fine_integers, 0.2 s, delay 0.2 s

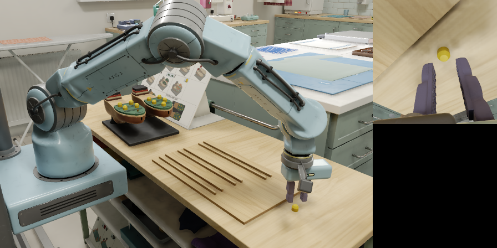R 442 -438 799, 0 0 -100, 87 -49 0, 23. Base. Camera -160 -842 1258, 55 75 -37, 80 -59 -1
44232,-43818,79927,-27130,-15772,33,2270,0,0,0

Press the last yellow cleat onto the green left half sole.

44356,-43874,78728,-27064,-15890,32,2270,-1,10,0
